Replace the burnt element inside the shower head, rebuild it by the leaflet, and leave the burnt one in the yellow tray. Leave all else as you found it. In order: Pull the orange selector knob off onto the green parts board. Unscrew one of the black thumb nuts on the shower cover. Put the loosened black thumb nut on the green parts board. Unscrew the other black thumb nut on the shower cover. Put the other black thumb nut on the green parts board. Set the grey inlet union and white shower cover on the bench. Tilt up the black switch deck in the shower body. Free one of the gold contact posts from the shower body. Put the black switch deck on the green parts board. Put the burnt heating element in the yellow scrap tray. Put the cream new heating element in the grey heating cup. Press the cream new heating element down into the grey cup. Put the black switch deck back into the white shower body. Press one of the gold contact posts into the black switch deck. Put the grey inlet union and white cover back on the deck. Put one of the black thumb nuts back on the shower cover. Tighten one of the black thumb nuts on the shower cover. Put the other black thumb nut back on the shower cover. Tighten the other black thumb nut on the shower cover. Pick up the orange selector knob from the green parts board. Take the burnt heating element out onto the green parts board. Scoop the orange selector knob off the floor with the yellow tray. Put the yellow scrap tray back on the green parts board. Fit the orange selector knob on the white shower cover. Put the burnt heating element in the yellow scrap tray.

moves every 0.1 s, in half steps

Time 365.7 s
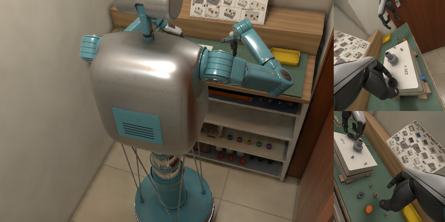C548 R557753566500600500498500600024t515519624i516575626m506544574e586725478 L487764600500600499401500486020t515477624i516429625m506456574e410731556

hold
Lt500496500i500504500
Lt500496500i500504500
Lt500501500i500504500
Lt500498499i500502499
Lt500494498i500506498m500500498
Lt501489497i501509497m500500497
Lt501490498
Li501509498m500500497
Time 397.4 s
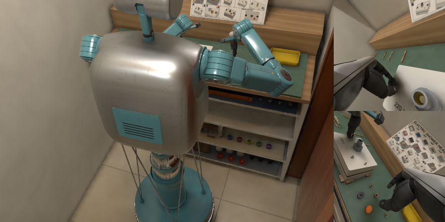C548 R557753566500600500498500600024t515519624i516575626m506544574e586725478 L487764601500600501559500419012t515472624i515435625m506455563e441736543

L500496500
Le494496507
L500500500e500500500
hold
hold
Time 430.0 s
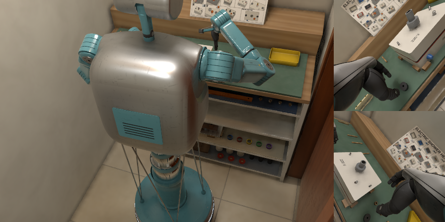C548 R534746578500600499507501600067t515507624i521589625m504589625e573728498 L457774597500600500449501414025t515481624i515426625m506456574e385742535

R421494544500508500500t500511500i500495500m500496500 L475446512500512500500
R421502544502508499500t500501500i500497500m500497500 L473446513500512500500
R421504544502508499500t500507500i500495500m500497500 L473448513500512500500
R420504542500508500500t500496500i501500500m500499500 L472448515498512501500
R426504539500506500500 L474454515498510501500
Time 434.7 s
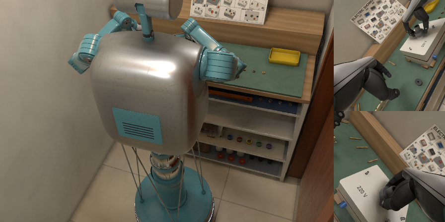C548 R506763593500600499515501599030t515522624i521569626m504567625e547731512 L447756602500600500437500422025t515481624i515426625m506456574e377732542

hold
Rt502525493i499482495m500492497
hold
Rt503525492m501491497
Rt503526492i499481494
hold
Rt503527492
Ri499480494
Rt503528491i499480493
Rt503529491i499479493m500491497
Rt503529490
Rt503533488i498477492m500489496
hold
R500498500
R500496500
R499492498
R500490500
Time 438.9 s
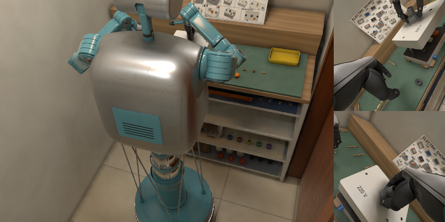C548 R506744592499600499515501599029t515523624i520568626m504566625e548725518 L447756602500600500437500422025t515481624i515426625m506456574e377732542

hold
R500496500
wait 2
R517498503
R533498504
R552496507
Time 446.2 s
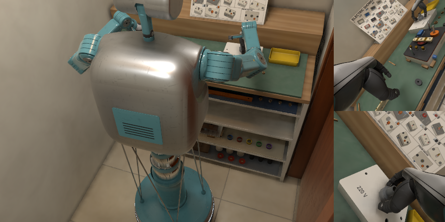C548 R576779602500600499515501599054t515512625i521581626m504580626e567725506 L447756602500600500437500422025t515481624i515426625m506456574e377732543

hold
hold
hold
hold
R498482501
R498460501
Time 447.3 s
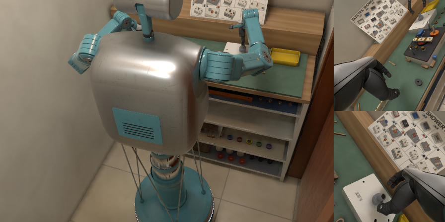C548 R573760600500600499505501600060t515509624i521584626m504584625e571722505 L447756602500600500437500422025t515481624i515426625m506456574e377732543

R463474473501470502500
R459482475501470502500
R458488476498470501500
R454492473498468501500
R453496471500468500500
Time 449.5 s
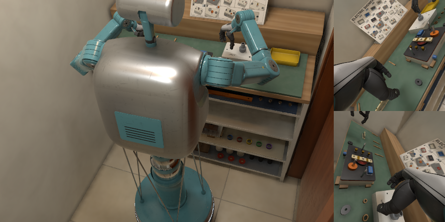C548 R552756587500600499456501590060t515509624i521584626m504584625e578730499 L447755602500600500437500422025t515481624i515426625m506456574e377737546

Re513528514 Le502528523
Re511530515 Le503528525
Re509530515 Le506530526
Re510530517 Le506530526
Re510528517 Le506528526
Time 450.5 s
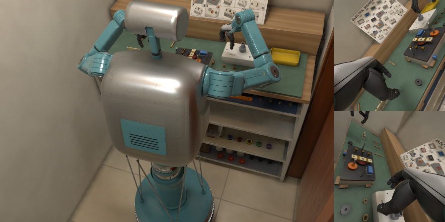C548 R552756587500600499456501590060t515509624i521584626m504584625e583743507 L447755602500600500437500422025t515481624i515426625m506456574e379750558

hold
hold
hold
hold
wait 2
Lt500501500i500498500
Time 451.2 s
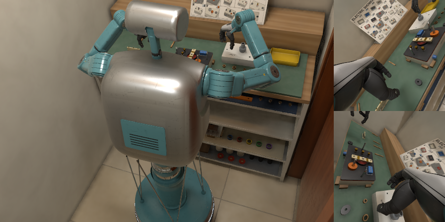C548 R552756587500600499456501590060t515509624i521584626m504584625e583743507 L447755602500600500437500422025t515481624i515426625m506456574e379750558

Lt500511501i500486499m499497508
Lt497531499i501470496m498480531
Lt500546489i505454486m497443540
Lt500543483i503459483m498420526
Lt500528483i504474486m500435506
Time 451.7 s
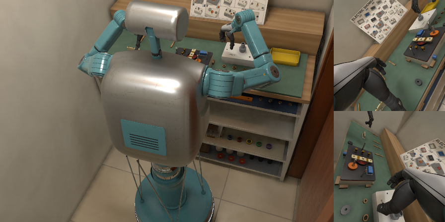C548 R552756587500600499456501590060t515509624i521584626m504584625e583743507 L447756602500600500437500422096t515528614i518378612m503394616e379750558

Lt498513489i503488492
Lm501486494
Lm500493497
L507500501t502501499
L524498500500496500500
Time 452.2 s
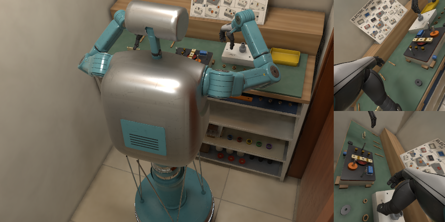C548 R552756587500600499456501590060t515509624i521584626m504584625e583743507 L448755602500600500437500422096t513536607i521370607m504370608e379750558

L544498499500492500500
L564500499500488500500
L577502499500486500500
L584502500500486500500
L584504500502486499500
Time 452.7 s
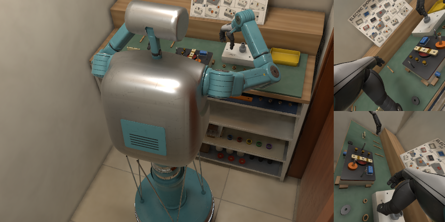C548 R552756587500600499456501590060t515509624i521584626m504584625e583743507 L466756602500600500446500416096t515536606i521370607m504370608e395751565

L584506500502486499500
L579506498500488500500
L565504496500490500500
L545502497502492499500
L523500498
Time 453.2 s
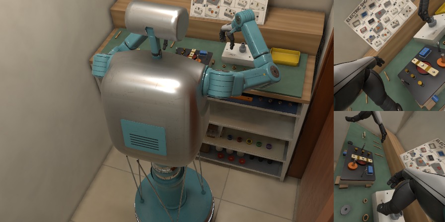C548 R552756587500600499456501590060t515509624i521584626m504584625e583743507 L482757601500600500455500411096t515536606i521370607m504370608e412751568

hold
hold
hold
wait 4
L515500495500498500500t501499501i500501501m500501501
L530498488500496500500t501495505i500505505m500505505
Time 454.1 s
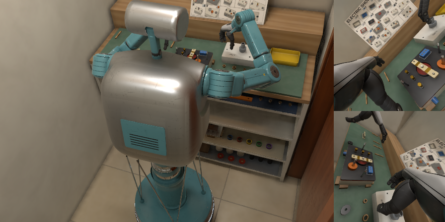C548 R552756587500600499456501590060t515509624i521584626m504584625e583743507 L483757601500600501455501411096t515536607i521371607m504370608e414751568

L547496482500494500500
L554498479498494501500t500496504i500505504m500505504
L560502478500492500500t500497501m500502500e553490504
L560506478500492500500t500500499m500501501e542480509
L558512477500494500500t500499499i500502501m500501500e533472513
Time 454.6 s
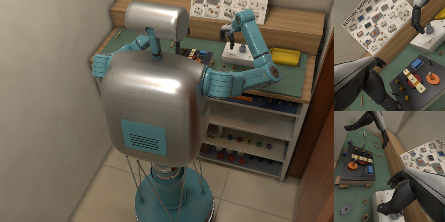C548 R552757587500600499456501590060t515509624i521584626m504584625e583743507 L497757596500600500461500408096t515531611i521376612m504375613e426748570

L556518478500496500500t500495503i500506503m500503502e526470512
R500500500 L547530482499496498500t500489506i500509504m500506502e517478508
L534540488t500489507i500509504e506488504
L518552491t500492505e492492506
L505556497t500508496i500492496m500496498e479494508
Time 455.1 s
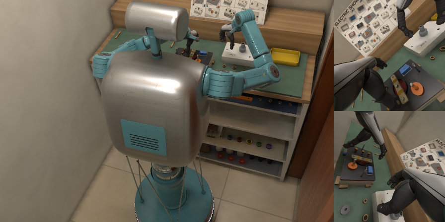C548 R552756587500600499456501590060t515509624i521584626m504584625e583743507 L508765592500600500463500407096t516520617i521386617m504381615e430743572

L498550501t500510495m500495498
L497540499500500500500
L497524499
L500508500m500499500
hold
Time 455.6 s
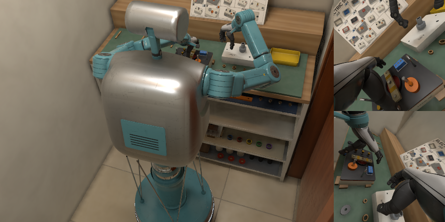C548 R552756587500600499456501590060t515509624i521584626m504584625e583743507 L508774592500600500464500407096t516530612i521377612m504376613e427745571

hold
hold
L498506501
L498512501
L499518503
L499520503e494502501
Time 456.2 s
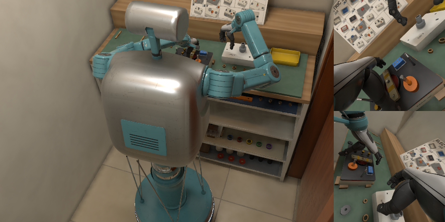C548 R552756587500600499456501590060t515509624i521584626m504584625e583743507 L507777592500600500463500407096t516530612i521377612m504376613e427746571

L499520503
L499518503
L501516502
L501512502
hold
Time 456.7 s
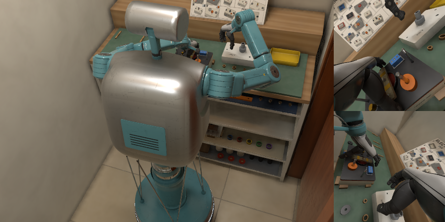C548 R552756587500600499456501590060t515509624i521584626m504584625e583743507 L507781593500600500463500407096t516530612i521377612m504376613e426747571

hold
L500502500
hold
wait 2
L499498498
L498496496
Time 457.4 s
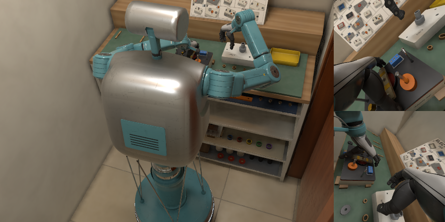C548 R552756587500600499456501590060t515509624i521584626m504584625e583743507 L507781592500600500463500407096t516530612i521377612m504376613e426747570

hold
hold
hold
Lt500496503i500503503m500505504
hold
Li500504504m500505504
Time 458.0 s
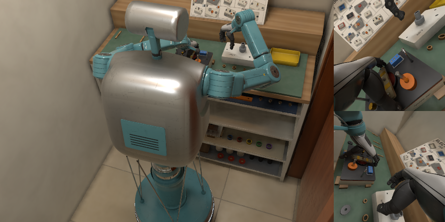C548 R552756587500600499456501590060t515509624i521584626m504584625e583743507 L507780592500600500463500407096t516527615i521379615m504380617e426747570

Lt500498501i500505504m500505504
Lt500498501i500506504m500505504
Li500502501m500501500
Lt500497501
L501502497500500500500t500498501i500506503m500504501
Lt500491504i500512505m500508503
Lt500484506i500518507m500512504
Lt501481507i500517506
Lt501480507i500517506m500511503
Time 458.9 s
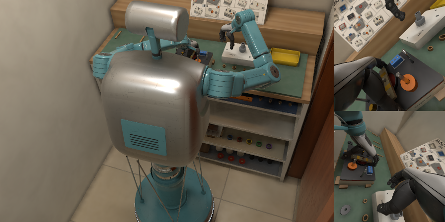C548 R552756587500600499456501590060t515509624i521584626m504584625e583743507 L507780592501600501464501407096t515524616i521384618m504384620e426747570

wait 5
L499502498
L499500498
L499498498
L499496498
L499494498
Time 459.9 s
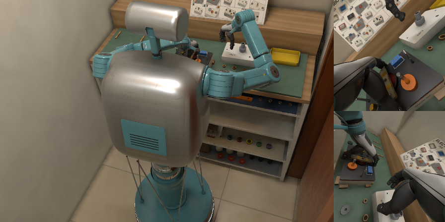C548 R552757587500600499456501590060t515509624i521584626m504584625e583743507 L507780592500600500463500407096t516523617i521384618m504384620e426747571

L499494498
L499492498
hold
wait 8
L499494498
L500492500
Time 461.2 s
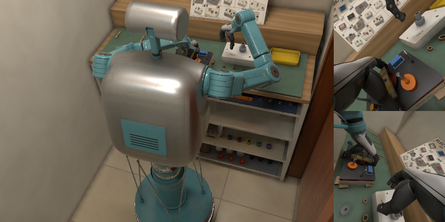C548 R552757587500600499456501590060t515509624i521584626m504584625e583743507 L507779592500600500463500407096t516523617i521384618m504384620e426747571

L500490500
L502488499
L502490499
L502490499
L501492502
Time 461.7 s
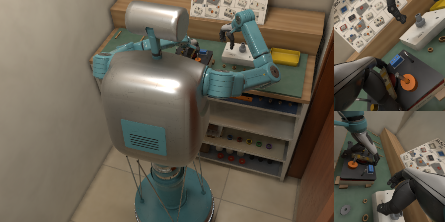C548 R552756587500600499456501590060t515509624i521584626m504584625e583743507 L507778592500600500463500407096t516523617i521384618m504384620e426746571

L501492502
L500494500
L500494500
L500494500
Lt499482506i499516506
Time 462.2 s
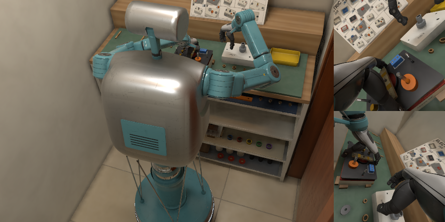C548 R552756587500600499456501590060t515509624i521584626m504584625e583743507 L507776593500600500464500407096t517523617i521384618m504384620e427745571

hold
hold
hold
hold
hold
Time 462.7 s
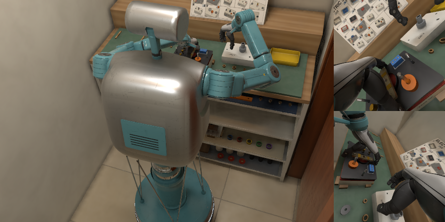C548 R552756587500600499456501590060t515509624i521584626m504584625e583743507 L508776593500600500464500407096t516524617i521384619m504384620e427745571

hold
hold
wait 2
Lt498481506m501511502
hold
hold
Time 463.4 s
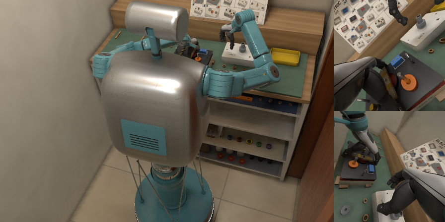C548 R552756587500600499456501590060t515509624i521584626m504584625e583743507 L508776593500600500464500407096t516524617i521384619m504384620e427745571

hold
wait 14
L499492498t500481506i499515505m500511503
L499488498
L500482500
L502480499
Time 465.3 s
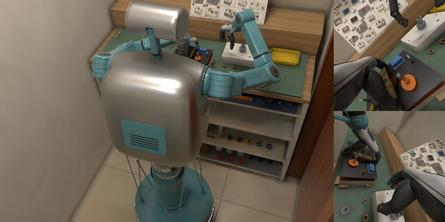C548 R552756587500600499456501590060t515509624i521584626m504584625e583743507 L507774592500600500463500407096t516524617i521384619m504384621e427745572

L501474497
L501472497
L502472499
L502474499501500502500
L501476497e504478509
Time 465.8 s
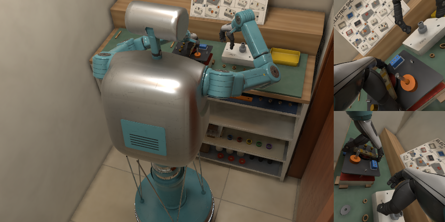C548 R552756587500600499456501590060t515509624i521584626m504584625e583743507 L508768592500600500463500407096t515523617i521384619m504384621e428742573

L501474497
L503474496e502472510
L505472496t502481506i500517506m500513503
L500478500t501488503i500511504m500507503e502476508
R500500500 L500502500t501485503i500514505m500510503
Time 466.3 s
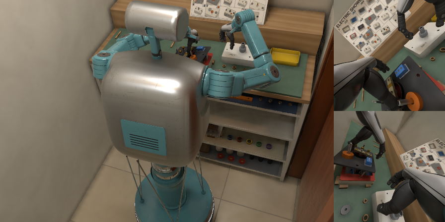C548 R552756587500600499456501590060t515509624i521584626m504584625e583743507 L508762592500600501463501407089t514503624i520401625m504397624e429736575

L500510500t501486503i500513504m500509502
Lt501481502i500513502m500515500
Li500513498
Li500510497
Lt500494499i501506497m500504499
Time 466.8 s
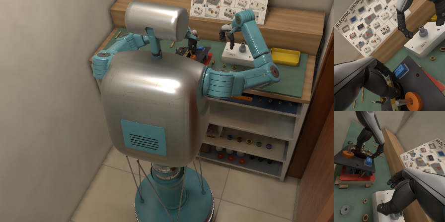C548 R552756587500600499456501590060t515509624i521584626m504584625e583743507 L508763592500600501463501407048t516481627i520423627m504414625e429736575

Lt500488496i501511497m500511499
Lt499520498i501507500m500503500
Lt499517499m500504501
Lt499512500i500503501m500504501
Lt500498499i500506500
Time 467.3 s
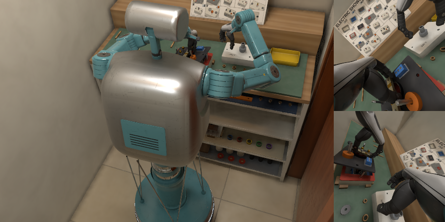C548 R552756587500600499456501590060t515509624i521584626m504584625e583743507 L508763592500600501464500407051t515492625i521431626m504421626e429736575

Lt500497500i500507500m500505500
Lt500494499i500507499m500500499
Lt500493500i500506500
Li500506500
Lt500494500i500505500
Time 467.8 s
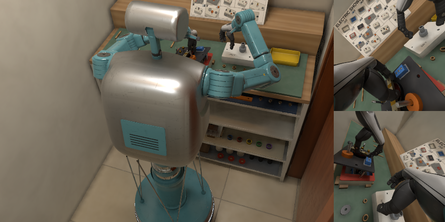C548 R552756587500600499456501590060t515509624i521584626m504584625e583743507 L508763592500600501463501407036t515483625i521441626m505422625e429736575

Lt500494500i500506500
Lt500494500i500506500
Lt500494500i500506500
Lt500494500
Lt500494500
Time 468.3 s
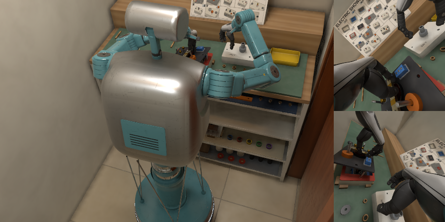C548 R552756587500600499456501590060t515509624i521584626m504584625e583743507 L508763592500600501464500407024t515475625i521449626m505422625e429736575

Lt500494499
Lt500495500
Lt500495500
hold
Lt500496500
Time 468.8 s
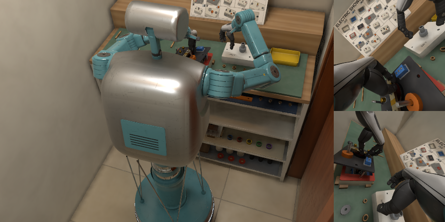C548 R552756587500600499456501590060t515509624i521584626m504584625e583743507 L508763592500600501464500407016t515467625i521450626m505422625e429736575

Lt500495500
hold
Lt500495500
Lt500495500
hold
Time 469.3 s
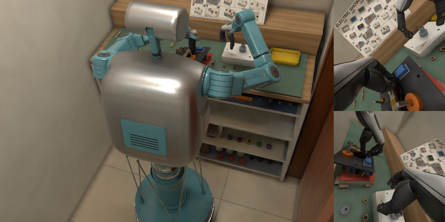C548 R552756587500600499456501590060t515509624i521584626m504584625e583743507 L508763592500600501464500407011t516461625i521449626m505422625e429736575

Lt500497499i500502499m500501500
Lt501488495i499508496m500505499
Lt500497499i500501499m500503500
Lt500497499i500503499m499500500
Lt501495498i499506498m499500500
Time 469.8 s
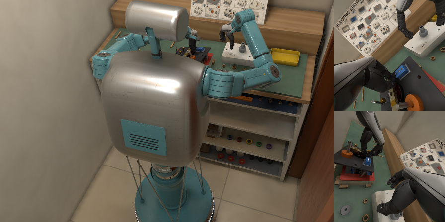C548 R552756587500600499456501590060t515509624i521584626m504584625e583743507 L508763592500600501463501407008t515459624i521449626m504424625e429736575

Lt501494498i499506498
Lt501493498m500501500
Lt501494498
hold
hold
hold
Lt502495499
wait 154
L500494500
L499484498t501503500i500497500
